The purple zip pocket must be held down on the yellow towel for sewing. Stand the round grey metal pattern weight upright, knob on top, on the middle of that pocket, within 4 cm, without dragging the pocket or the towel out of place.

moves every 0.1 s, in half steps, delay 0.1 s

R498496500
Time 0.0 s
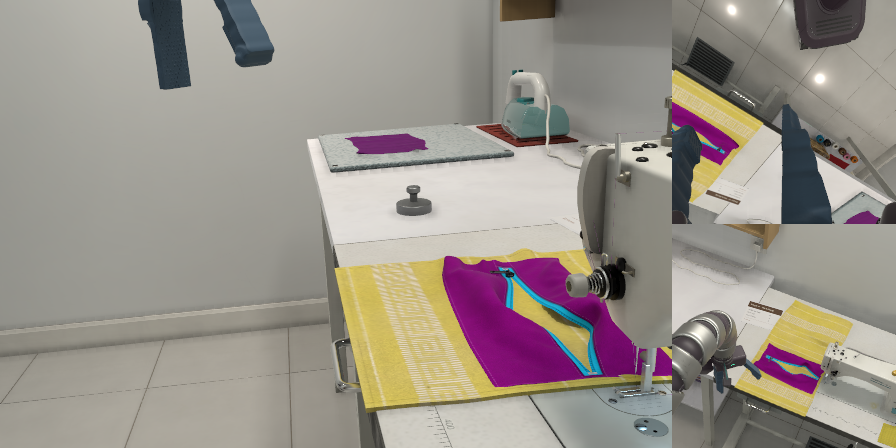C517 R452511425500600500424500565116e412389417

R504498509
R517500521501502498500
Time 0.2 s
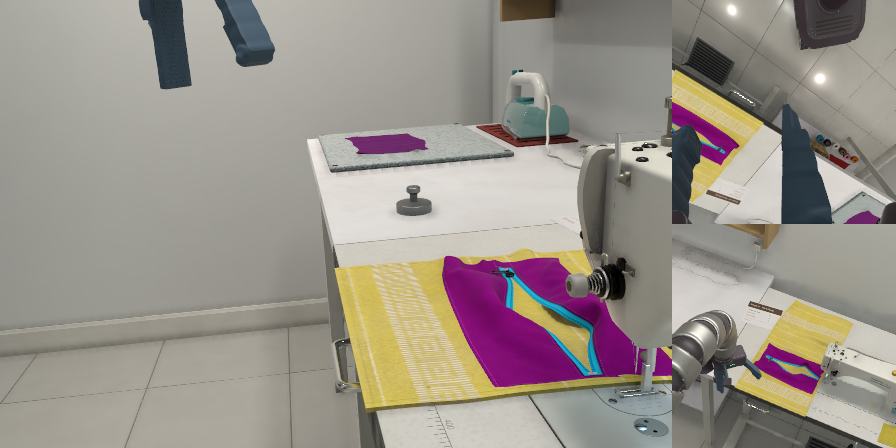C517 R452511426500600500424500565116e412390417

R532498540503508497500
R547496561505512495497
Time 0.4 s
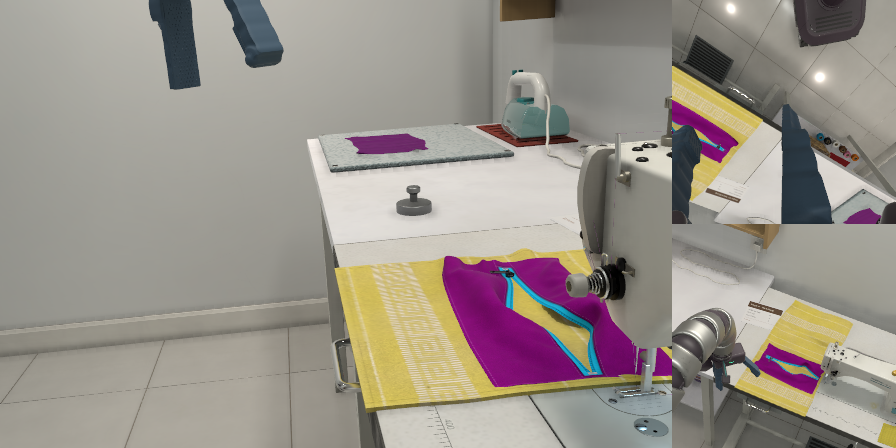C517 R454512428500600501425500566116e413390418

R559500576506514492500
R562508580508518492490
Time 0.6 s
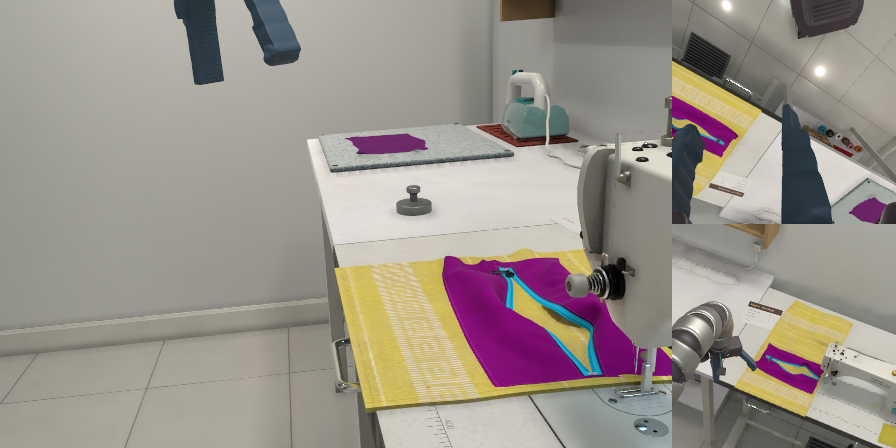C517 R462512438502600503429499571113e418393425

R570512578510520489500
R573518573511522487485
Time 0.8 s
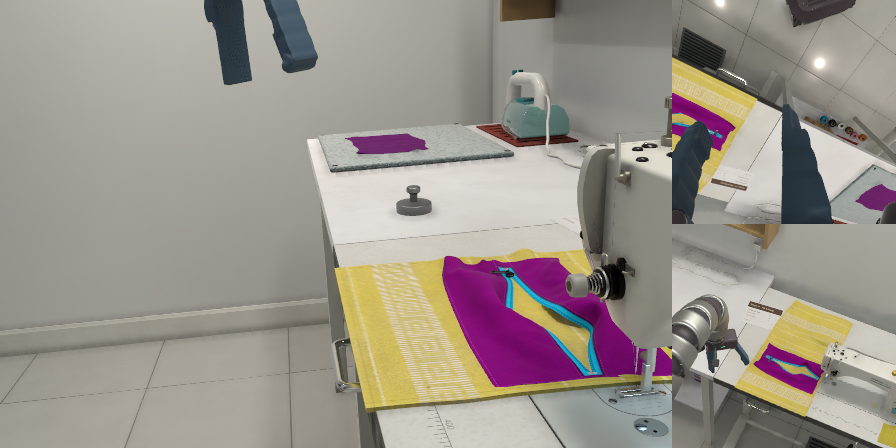C517 R470513447504600506435499576103e423396430

R573524573511524487500
R571522574513524487481
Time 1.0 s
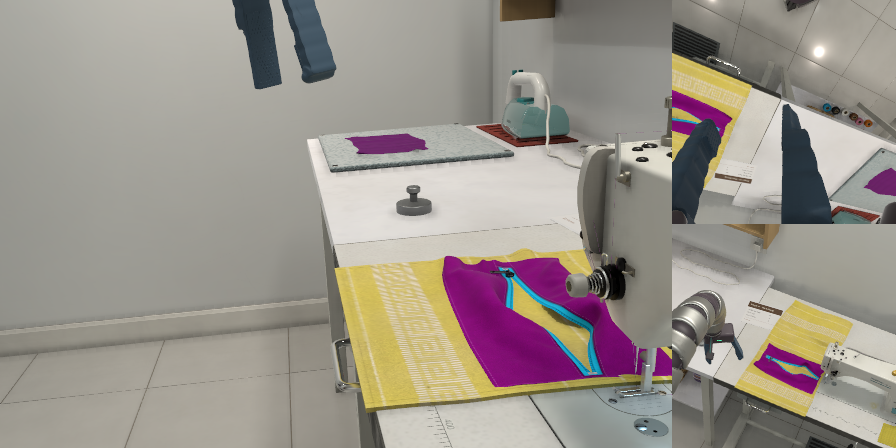C517 R476515452507599508440498580088e425398432

R567528573513524487500
R566528571513526485482
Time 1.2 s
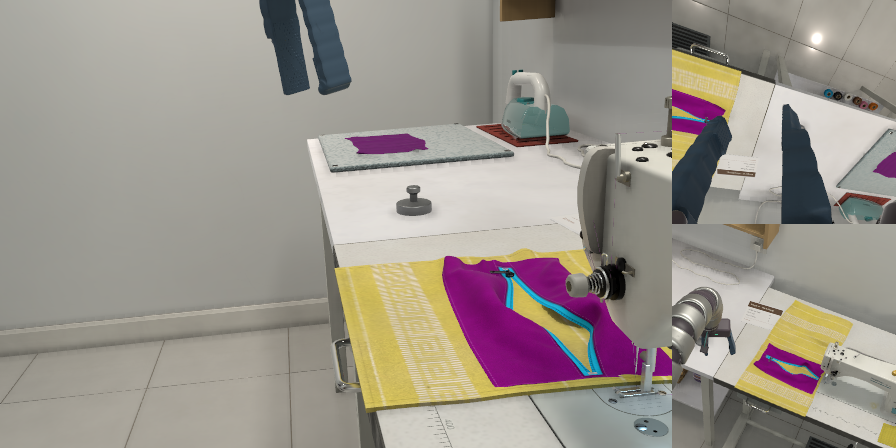C517 R486519462512599512449496586074e431405439

R565536573513526485500
R566538569511524485486
